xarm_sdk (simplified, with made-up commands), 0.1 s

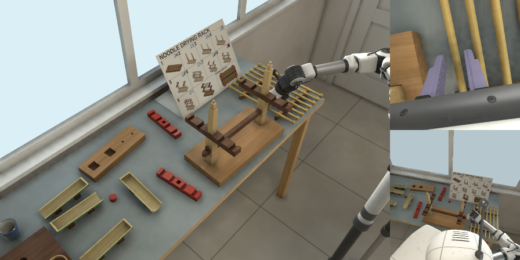R 725 131 49, 40 14 -91, 32 -95 0, 27. Base. Camera -162 963 1100, 61 -32 -72, -47 -88 0
arm.set_servo_cartesian([725.3, 131.0, 49.3, 180.0, -24.7, 18.9])
arm.set_gripper_position(206)
base.move(0.0, 0.0, 0.0)

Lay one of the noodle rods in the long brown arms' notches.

arm.set_servo_cartesian([749.5, 138.5, 31.2, 180.0, -25.3, 19.0])
base.move(-0.1, 0.1, 0.0)
